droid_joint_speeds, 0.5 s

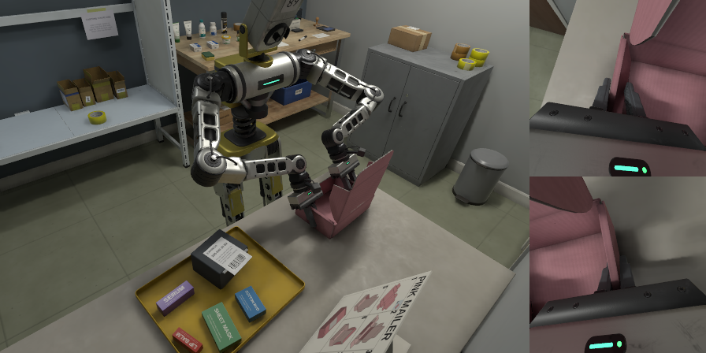R joints 68 35 -97 110 -149 72 -94, 472 -100 883, 56 3 -83, 4 -100 -1, 9. L joints 68 34 -95 114 -150 84 -91, 462 113 906, 58 9 -81, 5 -100 -7, 26. Torso joints 467. Base. Camera 927 -754 1684, -58 53 -62, 65 76 4

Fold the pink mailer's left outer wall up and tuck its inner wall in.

[0.00, 0.00, 0.00, 0.00, 0.00, 0.00, 0.00, 0.94, -0.03, 0.16, 0.04, 0.06, 0.01, -0.18, 0.00, 0.91, 0.000, 0.000, 0.000, 0.000]
